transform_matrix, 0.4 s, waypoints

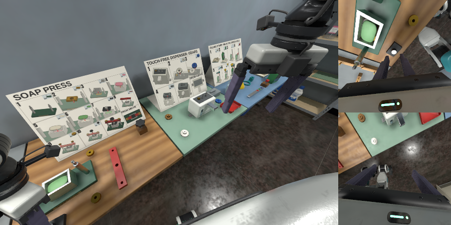R 321 -330 1047, 0 0 -100, -28 -96 0, 128. L 258 306 849, -28 19 -94, -55 -84 0, 39. Base. Camera 148 -25 1277, 68 -22 -70, -30 -95 0
right matrix: 0.960 -0.281 -0.001 0.321 -0.281 -0.960 0.000 -0.330 -0.001 0.000 -1.000 1.047; gripper: 0.128
left matrix: 0.786 -0.550 -0.283 0.258 -0.517 -0.835 0.189 0.306 -0.341 -0.002 -0.940 0.849; gripper: 0.039
base: 0.000 0.000 0.000

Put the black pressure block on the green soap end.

left matrix: 0.785 -0.551 -0.283 0.261 -0.518 -0.834 0.188 0.305 -0.340 -0.001 -0.940 0.812
